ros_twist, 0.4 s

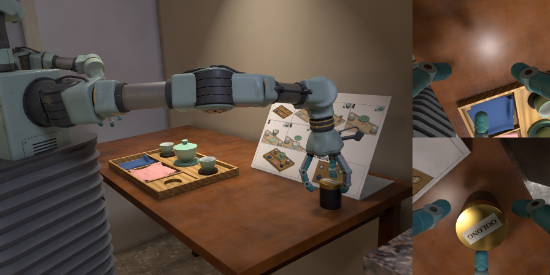R 404 -755 64, 7 -10 -99, -100 -2 -7, 77, tips 0 -47 147, 40 23 147, -41 23 147. L 545 178 158, 16 -7 -98, 97 -15 17, 75, tips 0 45 146, 39 -23 146, -39 -23 146. Base. Camera -536 -987 442, 82 52 -24, 52 -85 -7

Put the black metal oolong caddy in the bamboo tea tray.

right_twist: {linear: {x: 0.002, y: -0.002, z: -0.025}, angular: {x: 0.00, y: 0.00, z: 0.00}}
right_gripper: {position: 0.078}
right_thumb: {thumb_x: 0.000, thumb_y: 0.000, thumb_z: 0.000}
right_index: {index_x: 0.000, index_y: 0.000, index_z: 0.000}
right_middle: {middle_x: 0.000, middle_y: 0.000, middle_z: 0.000}
left_twist: {linear: {x: 0.000, y: 0.000, z: 0.000}, angular: {x: 0.00, y: 0.00, z: 0.00}}
left_gripper: {position: 0.076}
left_thumb: {thumb_x: 0.000, thumb_y: 0.000, thumb_z: 0.000}
left_index: {index_x: 0.000, index_y: 0.000, index_z: 0.000}
left_middle: {middle_x: 0.000, middle_y: 0.000, middle_z: 0.000}
cmd_vel: {linear: {x: 0.000, y: 0.000}, angular: {z: 0.000}}
